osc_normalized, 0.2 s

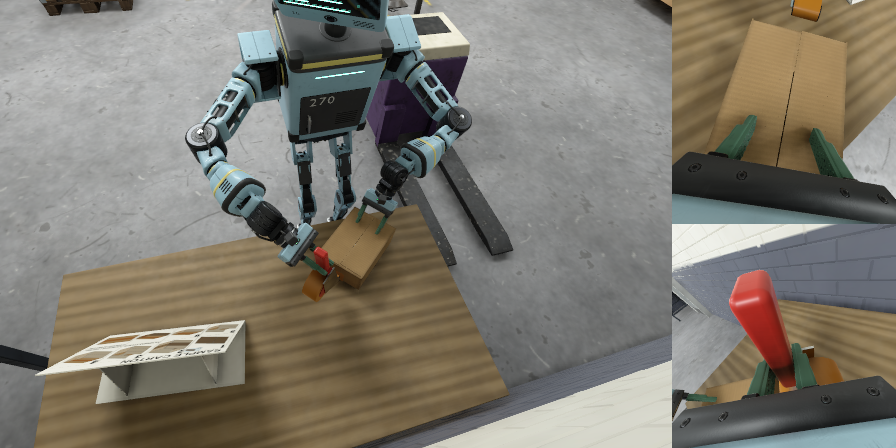R 710 -220 298, 64 62 -46, 63 -76 -14, 22. L 519 3 120, 37 -47 -80, -79 -62 0, 72. Base. Camera 1065 -351 1115, -49 21 -84, 30 95 5

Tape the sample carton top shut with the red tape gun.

[0.000, 0.000, 0.000, 0.000, 0.000, 0.000, 1.00, 0.000, 0.000, 0.000, 0.000, 0.000, 0.000, -0.31, 0.000, 0.000, 0.000]
